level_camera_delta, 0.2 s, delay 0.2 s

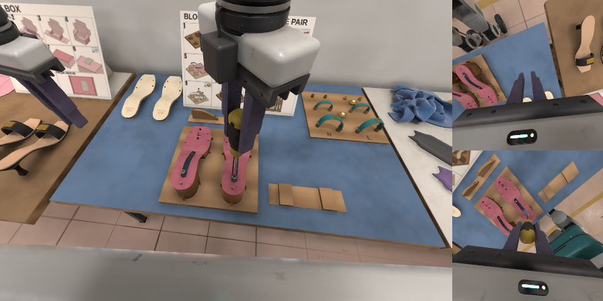R 21 227 189, -1 100 0, 54 0 -84, 33. L -343 283 285, 0 100 0, -95 -1 31, 19. Head 3 55. Camera 463, 0 82 58, 100 0 0

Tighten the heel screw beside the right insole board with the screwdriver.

R500501500500515499468 L500500500
